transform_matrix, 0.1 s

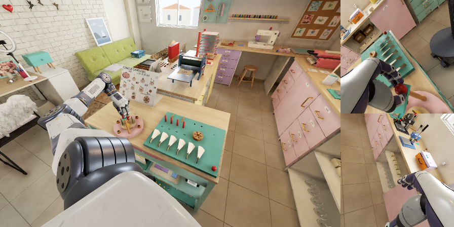R 515 -137 422, 0 0 -100, 96 -29 0, 96, tips 15 -12 123, 21 106 124, 4 106 125, -13 107 122, -28 104 102. L 234 684 203, -1 -1 -100, -36 93 0, 18, tips 15 -29 124, 24 -63 126, 6 -63 125, -10 -43 56, -22 -42 51. Head 51 42. Camera 103 65 720, 47 58 -67, 77 -63 0
right matrix: 0.295 0.956 0.003 0.515 0.956 -0.295 0.000 -0.137 0.001 0.003 -1.000 0.422; gripper: 0.096; thumb: 0.015 -0.012 0.123; index: 0.021 0.106 0.124; middle: 0.004 0.106 0.125; ring: -0.013 0.107 0.122; little: -0.028 0.104 0.102
left matrix: -0.931 -0.364 -0.007 0.234 -0.364 0.931 -0.005 0.684 0.008 -0.003 -1.000 0.203; gripper: 0.018; thumb: 0.015 -0.029 0.124; index: 0.024 -0.063 0.126; middle: 0.006 -0.063 0.125; ring: -0.010 -0.043 0.056; little: -0.022 -0.042 0.051
head: 0.886 0.733

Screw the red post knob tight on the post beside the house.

right matrix: 0.295 0.956 0.003 0.514 0.956 -0.295 0.000 -0.137 0.001 0.003 -1.000 0.423
left matrix: -0.790 -0.614 -0.005 0.234 -0.614 0.790 -0.007 0.684 0.008 -0.003 -1.000 0.203; gripper: 0.024; thumb: 0.015 -0.026 0.124; index: 0.024 -0.067 0.126; middle: 0.006 -0.067 0.125; ring: -0.010 -0.042 0.056; little: -0.021 -0.042 0.051
